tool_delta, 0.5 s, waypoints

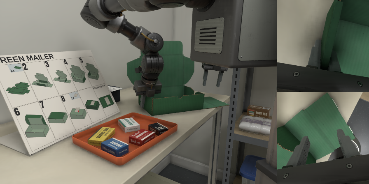R 356 213 1050, -8 99 11, 100 8 -5, 56. L 25 284 942, -14 91 39, 94 0 34, 9. Base. Camera 308, 0 23 97, 100 1 0

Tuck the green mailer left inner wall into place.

R519500543521480448500 L489475497504501493492 B500500500
